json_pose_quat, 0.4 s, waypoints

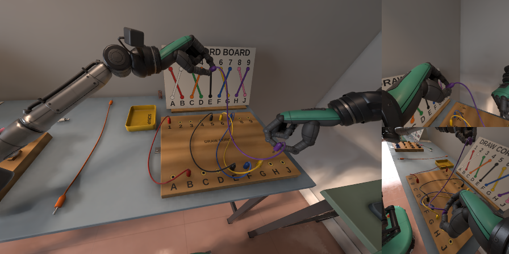R 371 -293 905, -23 32 -92, 80 60 0, 2, tips 17 34 107, 18 56 109, 7 45 63, -10 43 56, -22 42 51. L 564 -145 1046, -14 -86 -50, -61 47 -64, 1, tips 16 -35 124, 16 -57 126, 7 -45 63, -10 -43 56, -22 -41 51. Base. Camera 214 -19 1165, 71 -18 -69, -19 -98 6
{"right": {"position": [0.371, -0.293, 0.905], "rotation": [0.179, -0.440, -0.875, -0.090], "gripper": 0.002, "thumb": [0.017, 0.034, 0.107], "index": [0.018, 0.056, 0.109], "middle": [0.007, 0.045, 0.063], "ring": [-0.010, 0.043, 0.056], "little": [-0.022, 0.042, 0.051]}, "left": {"position": [0.564, -0.145, 1.046], "rotation": [0.220, 0.251, -0.827, 0.451], "gripper": 0.001, "thumb": [0.016, -0.035, 0.124], "index": [0.016, -0.057, 0.126], "middle": [0.007, -0.045, 0.063], "ring": [-0.010, -0.043, 0.056], "little": [-0.022, -0.041, 0.051]}, "base": [0.000, 0.000, 0.000]}

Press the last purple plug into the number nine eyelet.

{"right": {"position": [0.369, -0.324, 0.862], "rotation": [0.180, -0.436, -0.878, -0.083], "gripper": 0.000, "thumb": [0.017, 0.041, 0.103], "index": [0.021, 0.045, 0.102], "ring": [-0.011, 0.043, 0.056]}, "left": {"position": [0.560, -0.157, 1.052], "rotation": [0.224, 0.234, -0.824, 0.464], "gripper": 0.000, "thumb": [0.017, -0.045, 0.121], "index": [0.018, -0.046, 0.122], "ring": [-0.011, -0.042, 0.056], "little": [-0.021, -0.041, 0.052]}}
